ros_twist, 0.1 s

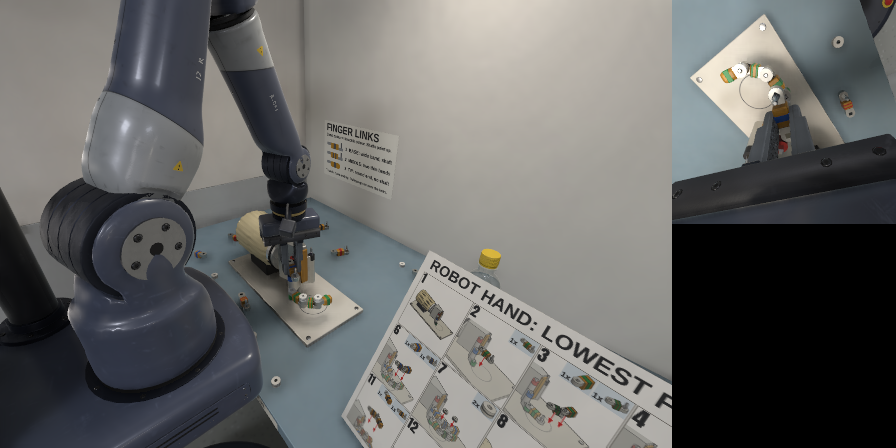R 326 83 124, 0 0 -100, -95 31 0, 15. Base. Camera 37 -369 500, 60 66 -46, 75 -66 3

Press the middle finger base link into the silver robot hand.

twist: {linear: {x: 0.004, y: -0.005, z: -0.004}, angular: {x: 0.00, y: 0.00, z: 0.00}}
gripper: {position: 0.000}
cmd_vel: {linear: {x: 0.000, y: 0.000}, angular: {z: 0.00}}
